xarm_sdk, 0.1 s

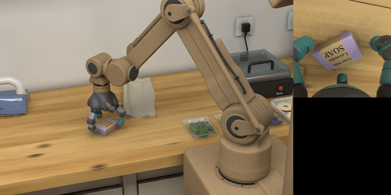R 382 -417 41, 0 0 -100, 94 -35 0, 96, tips 0 -59 120, 51 29 120, -51 29 120. Camera 590 1119 885, -21 -87 -44, -97 25 -4
arm.set_servo_cartesian([381.6, -416.6, 41.3, 179.9, -0.2, 69.3])
arm.set_gripper_position(616)
arm.move_thumb(0.0, -58.6, 119.6)
arm.move_index(50.8, 29.3, 119.9)
arm.move_middle(-50.5, 29.2, 119.7)

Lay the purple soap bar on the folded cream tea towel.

arm.set_servo_cartesian([381.6, -415.8, 26.9, 180.0, -0.3, 69.3])
arm.set_gripper_position(620)
arm.move_thumb(0.0, -58.9, 119.6)
arm.move_index(50.9, 30.0, 119.9)
arm.move_middle(-51.1, 29.1, 119.7)
